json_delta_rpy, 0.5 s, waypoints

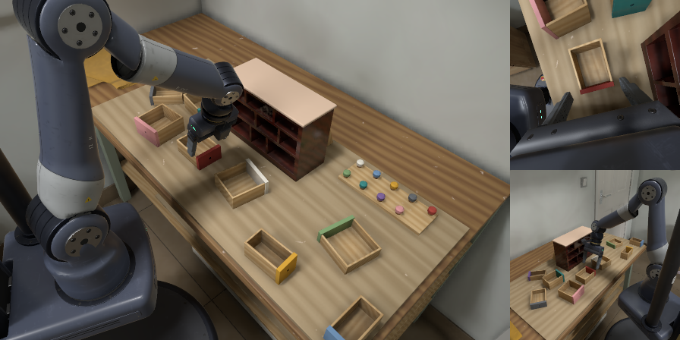R 372 215 89, -13 32 -94, 93 36 0, 90. Base. Camera 225 -510 747, 25 65 -72, 94 -35 1

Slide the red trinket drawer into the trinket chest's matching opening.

{"arm": {"position": {"x": 0.7, "y": -1.0, "z": -43.8}, "grip": 0.83}}
